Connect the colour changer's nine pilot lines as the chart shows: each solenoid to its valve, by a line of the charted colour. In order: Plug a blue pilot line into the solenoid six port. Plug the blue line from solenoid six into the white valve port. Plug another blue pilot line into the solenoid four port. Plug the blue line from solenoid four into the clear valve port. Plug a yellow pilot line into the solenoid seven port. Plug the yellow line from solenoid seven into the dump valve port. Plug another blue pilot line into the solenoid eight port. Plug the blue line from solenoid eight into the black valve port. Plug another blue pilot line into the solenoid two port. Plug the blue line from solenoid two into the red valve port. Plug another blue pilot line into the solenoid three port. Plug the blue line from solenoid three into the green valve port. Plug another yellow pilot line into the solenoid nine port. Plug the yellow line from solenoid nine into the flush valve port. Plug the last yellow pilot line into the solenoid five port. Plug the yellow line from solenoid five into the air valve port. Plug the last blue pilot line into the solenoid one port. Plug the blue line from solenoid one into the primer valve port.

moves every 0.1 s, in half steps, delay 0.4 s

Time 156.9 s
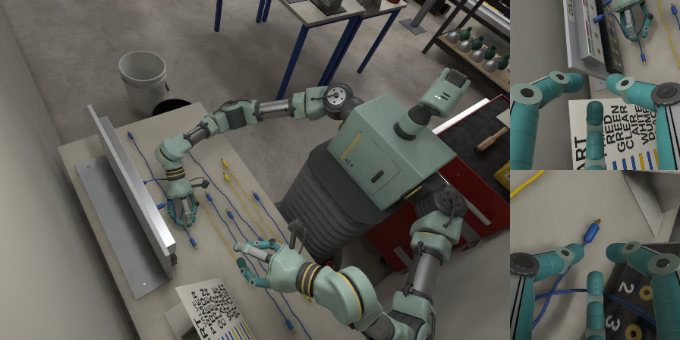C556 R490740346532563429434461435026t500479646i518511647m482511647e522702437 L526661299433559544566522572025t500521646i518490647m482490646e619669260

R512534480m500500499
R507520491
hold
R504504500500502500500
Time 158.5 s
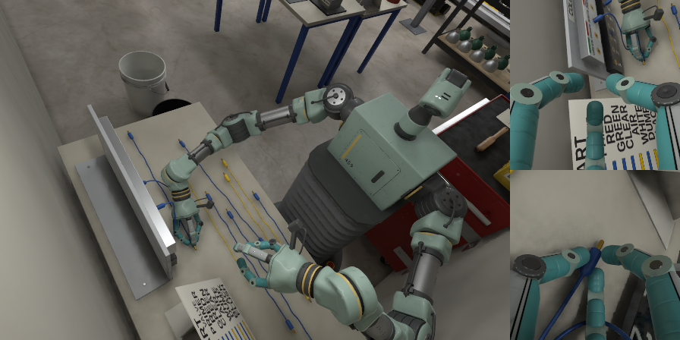C556 R496750334531562428433461437015t500486646i513508647m486509647e525708429 L526661299433559544566522572025t500521646i518490647m482490646e619669260

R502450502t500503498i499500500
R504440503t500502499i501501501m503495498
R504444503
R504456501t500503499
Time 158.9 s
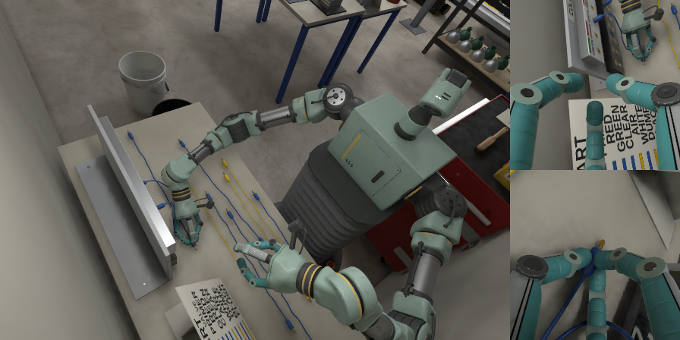C556 R496751335531563429433461437008t500487646i506504643m488510646e525708429 L526661299433559544566521572025t500521646i518490647m482490646e619669260

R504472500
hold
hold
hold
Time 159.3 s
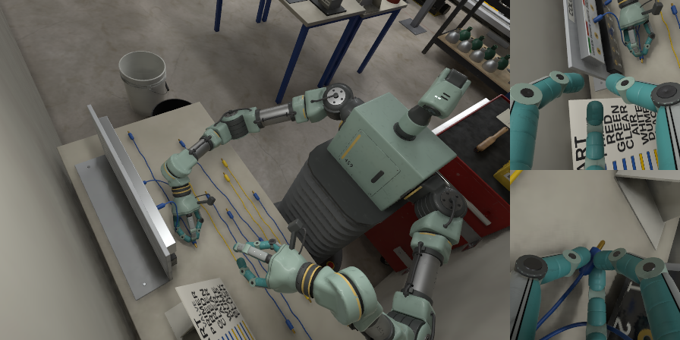C556 R496743335531563429433461437007t500486646i507504644m489509646e524705431 L526661299433559544566522572025t500521646i518490647m482490646e619669260

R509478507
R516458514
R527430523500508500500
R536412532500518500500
